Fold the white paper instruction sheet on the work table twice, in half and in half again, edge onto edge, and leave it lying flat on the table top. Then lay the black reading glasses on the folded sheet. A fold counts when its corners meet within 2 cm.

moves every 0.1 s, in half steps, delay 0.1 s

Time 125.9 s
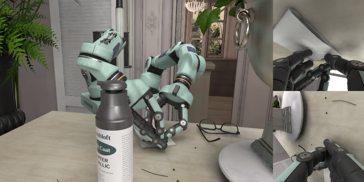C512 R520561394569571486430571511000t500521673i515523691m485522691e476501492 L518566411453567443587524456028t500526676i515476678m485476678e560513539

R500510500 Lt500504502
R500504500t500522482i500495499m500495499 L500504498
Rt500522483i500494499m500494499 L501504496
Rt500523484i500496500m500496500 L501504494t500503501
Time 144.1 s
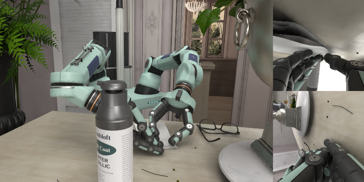C512 R514559389586550490450586503000t500524675i515523691m485521691e460511483 L522567402459554427591517461027t500525677i515476679m485476678e565518540

R473458494504530503500m500488498
R466458499504536503500m500491499
R463462502504538503500t500517488i500489499m500493499
R467472515502536500500t500516488m500492499e546424556
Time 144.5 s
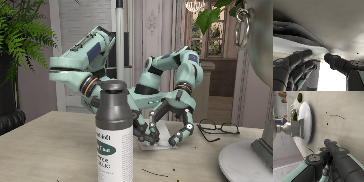C512 R506551389580551470452586518000t500524675i515525691m485527692e466493492 L522567402459554427591517461027t500525677i515476678m485476678e565518540

R471484528500530500500t500516487m500490499
R474490536498528498500t500517486
R471492542497528495500t500518484i500488498m500491499
R472494550497530495500i500489498m500492499 Li500500501
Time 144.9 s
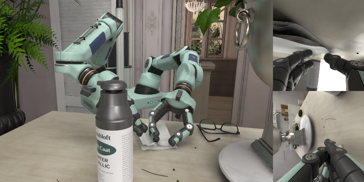C512 R501549395574549455458587525000t500523675i515524691m485525691e474479504 L522567402459554427591517461027t500525677i515476678m485476678e565518540

R472496560495528493500t500519483m500493499
R475496571493526491500t500524478i500492499e520448566
R479500584490514486500t500523479i500494499e504454553
R491506598485500481500t500524478m500494499
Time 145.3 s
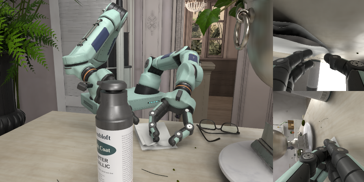C512 R495548410569541440469591527000t500523674i515523691m485525691e477468518 L522567402459554427591517461027t500525677i515476678m485476678e565518540

R500510601483488479500t500522479i500492499
R511510595483482477500t500520480i500494499
R525510573487474480500t500521479
R539512547490466484500t500523478i500493499
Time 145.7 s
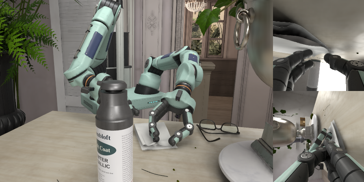C512 R498550431581521446483598512000t500521673i515521691m485524691e468464518 L522567402459554427591517462027t500525677i515476678m485476678e565518540

R550512528494460489500t500524477 L498504500
R555514521494458489500t500524478
R542510515495468491500
R519506507499484496500 L500504500
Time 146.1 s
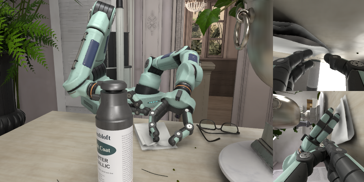C512 R508552435592514465487599505000t500520673i515521691m485523691e464470509 L522567402459554427591517462027t500525677i515476678m485476678e565518540

hold
hold
hold
R500500498t500524479
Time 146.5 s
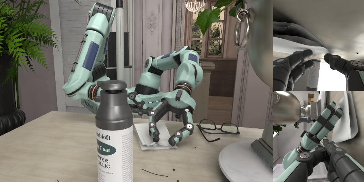C512 R508552436593514467487599505000t500520673i515521691m485523691e464471508 L522567402459554427591517462027t500525677i515476678m485476678e566518540

Rt500525478
R501500496t500524479
Rt500525478
Rt500524479
Rt500525478
